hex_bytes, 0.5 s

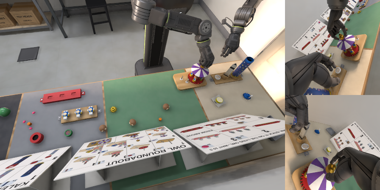R 361 582 533, -1 100 -2, 56 -1 -83, 17, tips 10 20 105, 15 60 106, 6 38 58, -8 34 52, -18 34 47. L 499 576 626, 0 100 0, 29 1 96, 26, tips 13 -20 105, 20 -58 105, 5 -59 105, -9 -34 55, -18 -34 49. Base. Camera 726, 2 87 50, 100 -3 0

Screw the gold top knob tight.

800800800800800800FFF8058BC7F681173B7E2800800800800800800800800800800800800800800800ABF800800800800800800800800800800800800800800800800800800
